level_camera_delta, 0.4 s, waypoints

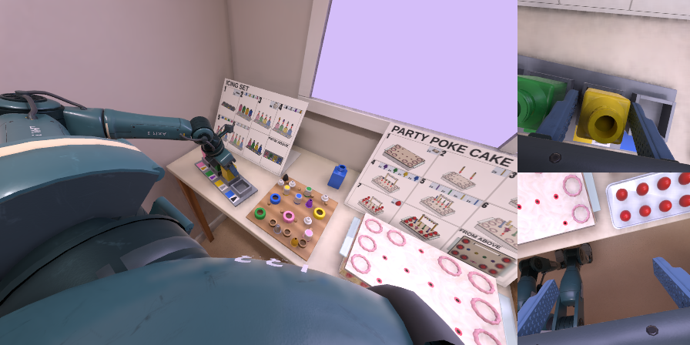R 451 242 -89, 0 100 0, 79 0 -62, 110. L -110 464 468, 25 94 23, 68 0 -74, 59. Base. Head 38 46. Camera 534, 0 72 69, 100 0 0

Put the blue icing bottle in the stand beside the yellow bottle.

R500500500 L500500500500500500495 B500500500 E499500
